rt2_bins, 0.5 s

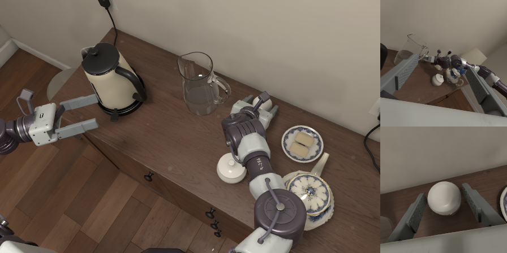R 782 -49 45, 79 1 -62, 2 -100 0, 76. L 430 251 317, 74 -67 -7, -58 -69 44, 104. Camera 275 -231 997, 31 33 -89, 52 -84 -13

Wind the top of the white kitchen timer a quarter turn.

0 108 128 175 128 128 130 69 127 128 128 128 128 128 0
